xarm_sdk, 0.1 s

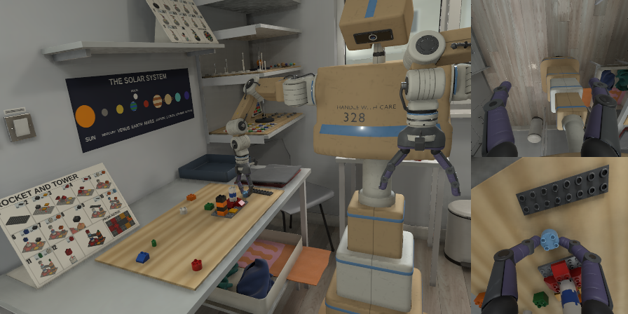R -11 -558 31, 0 0 -100, 43 90 0, 28, tips 0 -22 146, 0 22 147. L 391 120 280, 0 0 -100, 0 -100 0, 126, tips 0 75 146, 0 -74 147. Base. Camera 1194 103 591, -83 -48 -27, -47 88 -10
right.set_servo_cartesian([-10.9, -558.2, 31.2, 180.0, -0.3, 154.3])
right.set_gripper_position(188)
right.move_thumb(0.0, -22.4, 146.2)
right.move_index(0.0, 22.1, 147.0)
left.set_servo_cartesian([390.7, 120.4, 279.9, -179.9, 0.1, 0.0])
left.set_gripper_position(850)
left.move_thumb(0.0, 74.6, 146.0)
left.move_index(0.0, -74.1, 146.5)
base.move(0.0, 0.0, 0.0)

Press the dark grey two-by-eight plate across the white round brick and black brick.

right.set_servo_cartesian([-11.0, -558.4, 31.1, 180.0, -0.3, 154.2])
right.set_gripper_position(230)
right.move_thumb(0.0, -26.4, 146.2)
right.move_index(0.0, 26.2, 147.0)
left.set_servo_cartesian([390.6, 120.4, 279.8, -179.9, 0.2, 0.0])
